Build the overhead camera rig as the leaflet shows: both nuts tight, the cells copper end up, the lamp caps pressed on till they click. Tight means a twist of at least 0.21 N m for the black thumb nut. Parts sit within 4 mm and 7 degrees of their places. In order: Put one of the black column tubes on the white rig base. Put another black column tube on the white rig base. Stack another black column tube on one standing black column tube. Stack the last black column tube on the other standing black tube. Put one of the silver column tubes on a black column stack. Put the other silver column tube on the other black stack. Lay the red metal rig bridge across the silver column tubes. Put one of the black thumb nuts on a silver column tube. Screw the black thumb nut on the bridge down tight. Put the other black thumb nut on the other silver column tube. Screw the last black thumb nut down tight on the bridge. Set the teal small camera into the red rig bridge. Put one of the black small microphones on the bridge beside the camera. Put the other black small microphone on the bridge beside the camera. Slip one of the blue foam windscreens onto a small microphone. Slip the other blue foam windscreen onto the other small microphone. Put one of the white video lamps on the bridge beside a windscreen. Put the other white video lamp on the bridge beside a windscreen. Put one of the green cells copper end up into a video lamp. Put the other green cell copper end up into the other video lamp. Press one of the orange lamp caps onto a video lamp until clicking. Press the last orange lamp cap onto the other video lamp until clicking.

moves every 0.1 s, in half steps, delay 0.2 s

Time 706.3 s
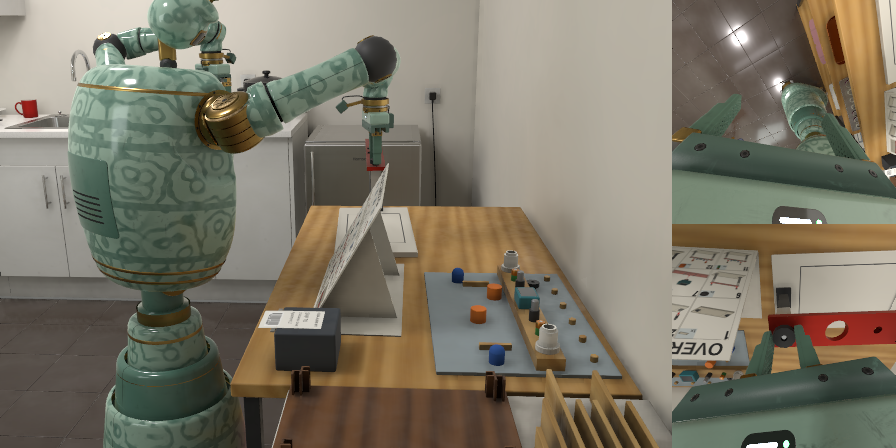C516 R524585690501600500494500600028e518516619 L411559757500600500571500430110e340514758

R502514498500604500500
R502514498500566500500
hold
hold
hold
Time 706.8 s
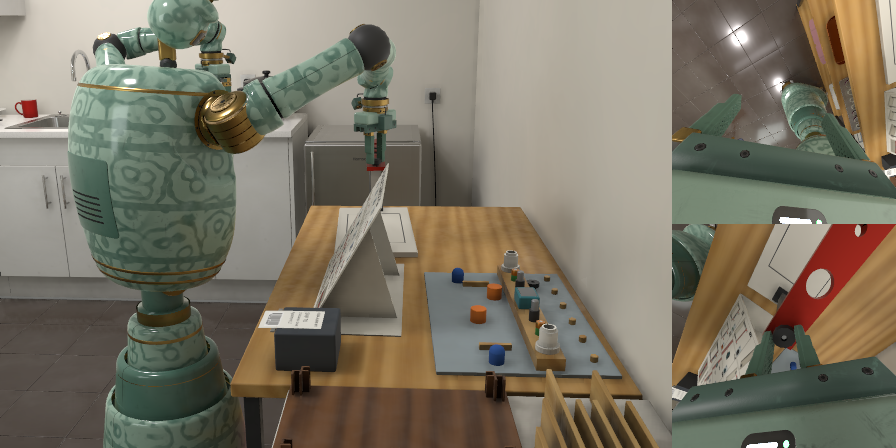C516 R524585690501600500574499567028e515510620 L411559757500600500571500430110e340514758

R502504498
R502498498500502500514
R502496498500502500511
hold
hold
R500498500500492500500
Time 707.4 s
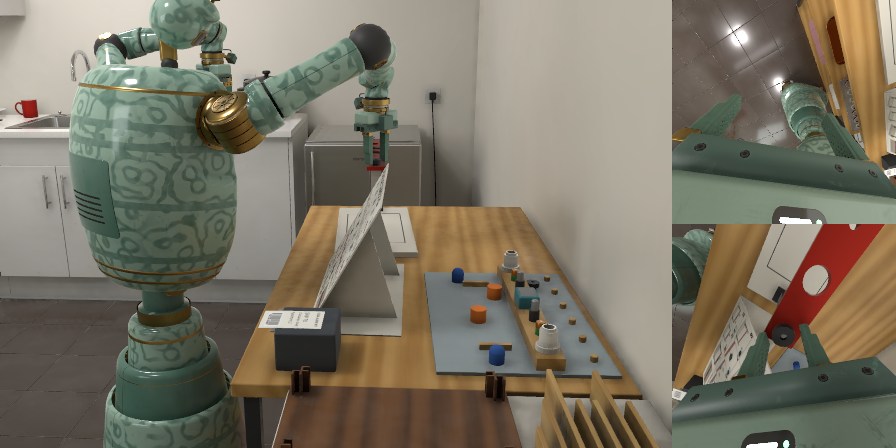C516 R524585689500600500575500566039e515509620 L411559757500600500571500430110e340514758

R500500500500454500500
R500500500500414500500
R498500498500394500500
R498500498500392500500
R498500500500392500500
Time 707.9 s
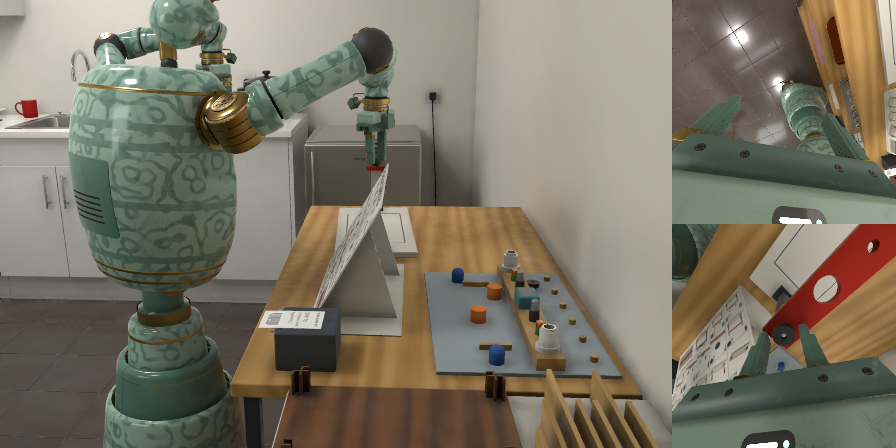C516 R524585689501600500542500591039e518514619 L411559757500600500571500430110e340514758

R500500500500390500500
R500500500500390500500
R500500500500390500500
R498500498500390500500
R498500498500392498500
